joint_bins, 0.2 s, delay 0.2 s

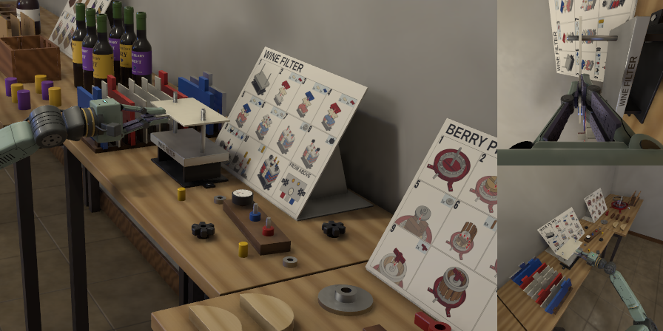R joints 111 46 -85 125 -83 35 52, 717 -154 145, 89 45 0, 0 0 -100, 3. Torso joints 591. Base. Camera 876 -1866 655, 3 94 -34, 100 -2 3

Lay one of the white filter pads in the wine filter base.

132 123 123 125 130 129 119 1 128 128 128 128
